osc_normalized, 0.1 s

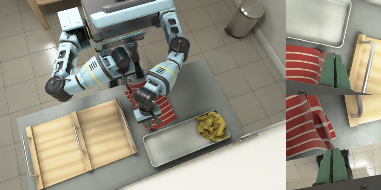R 372 -87 167, 10 0 -100, 0 -100 0, 2. L 637 -55 188, 34 0 -94, 0 -100 0, 2. Base. Camera 828 -200 1205, -32 16 -94, 35 93 4

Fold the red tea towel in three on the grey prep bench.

[0.003, 0.037, 0.037, 0.000, 0.000, 0.000, 0.99, -0.003, 0.041, 0.046, -0.002, -0.009, 0.000, 1.00, 0.000, 0.000, 0.000]
